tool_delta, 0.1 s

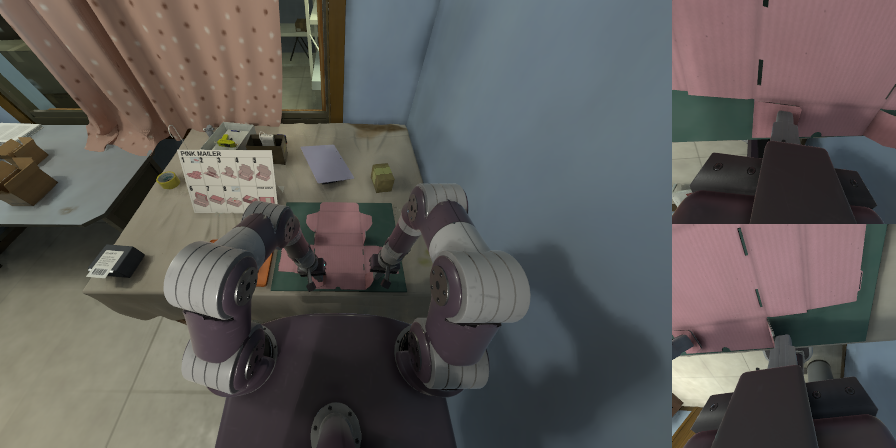R 153 810 340, -15 99 0, 99 15 -2, 0. L -64 850 345, 24 97 0, 97 -24 -2, 0. Base. Head 0 54. Camera 1621, 0 81 58, 100 0 0

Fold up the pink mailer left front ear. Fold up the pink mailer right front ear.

R501474502507500500500 L501499504 B500500500 E500499
